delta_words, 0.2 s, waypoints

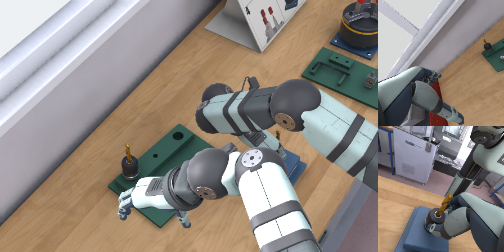R 178 1140 867, 35 89 27, 61 0 -79, 19, tips 13 18 104, 12 61 105, 5 38 52, -9 36 47. L -64 883 545, 0 100 0, 94 0 -35, 81, tips 13 10 103, 18 -89 104, 3 -89 105, -11 -90 102. Base. Camera 1229, -1 77 64, 100 1 0

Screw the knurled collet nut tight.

R right 0 cw 2 close 15t504525492i504475492m500499501r500500500 L right 0 tipaway 0 B500500500
